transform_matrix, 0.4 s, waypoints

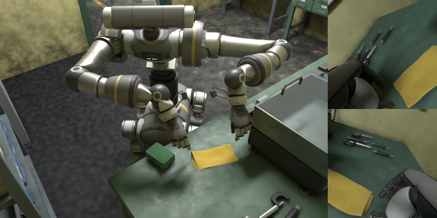R 648 197 939, -13 32 -94, 93 38 0, 15, tips 13 20 104, 13 59 105, 6 36 62, -8 34 55, -18 33 50. L 583 365 939, 0 0 -100, -95 -33 0, 14, tips 12 -21 104, 13 -58 105, 5 -37 63, -8 -34 56, -18 -33 50. Camera 1323 265 1697, -74 -16 -66, -17 98 -4
right matrix: -0.357 0.925 -0.127 0.648 0.870 0.379 0.316 0.197 0.340 0.002 -0.940 0.939; gripper: 0.015; thumb: 0.013 0.020 0.104; index: 0.013 0.059 0.105; middle: 0.006 0.036 0.062; ring: -0.008 0.034 0.055; little: -0.018 0.033 0.050
left matrix: 0.325 -0.946 0.004 0.583 -0.946 -0.325 0.000 0.365 0.001 -0.004 -1.000 0.939; gripper: 0.014; thumb: 0.012 -0.021 0.104; index: 0.013 -0.058 0.105; middle: 0.005 -0.037 0.063; ring: -0.008 -0.034 0.056; little: -0.018 -0.033 0.050

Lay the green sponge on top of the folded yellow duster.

right matrix: -0.180 0.982 -0.057 0.652 0.936 0.188 0.296 0.178 0.302 0.000 -0.953 0.949; gripper: 0.039; thumb: 0.013 0.002 0.104; index: 0.013 0.077 0.105
left matrix: 0.312 -0.950 0.004 0.578 -0.950 -0.312 0.000 0.362 0.001 -0.003 -1.000 0.981; index: 0.012 -0.058 0.105; ring: -0.008 -0.034 0.055; little: -0.017 -0.033 0.050
